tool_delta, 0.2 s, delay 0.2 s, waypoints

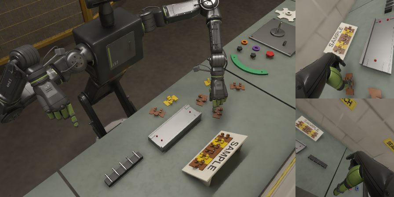R -293 664 518, 0 100 0, 70 0 -72, 72, tips 15 -12 123, 15 106 124, 6 44 75, -10 40 66, -21 39 60. L 301 979 815, 0 100 0, -6 0 100, 32, tips 15 -15 125, 15 -79 126, 6 -44 74, -10 -41 66, -22 -39 60. Base. Camera 1066, -2 75 66, 100 3 0

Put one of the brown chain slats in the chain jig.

R501500500500500500499t500500500i500500500m500500500r500500500l500500500 L457503508500500530506t500505500i500495500m500500500r500501500l501500499 B500500500
